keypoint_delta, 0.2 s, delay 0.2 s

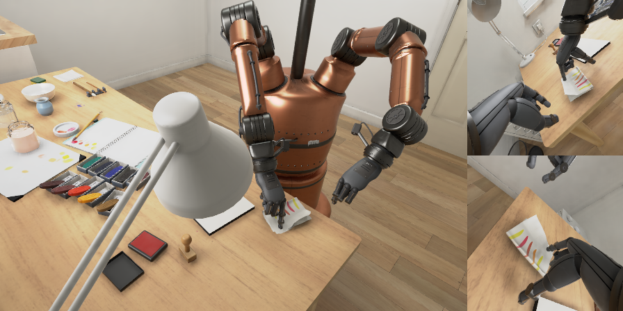R 115 579 570, -4 99 10, 39 11 -91, 61, tips 13 -11 103, 13 89 104, 5 37 62, -8 33 55. L 268 508 549, -16 98 11, 72 4 69, 9, tips 12 -24 105, 13 -55 106, 5 -36 62, -8 -34 55. Camera 594, 2 58 81, 100 -3 0

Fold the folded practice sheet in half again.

R500501500500499500500499500t500500500i500499500m500500500r500500500 L547468568504504477517503477t500500500i500501499m500500500r500500500
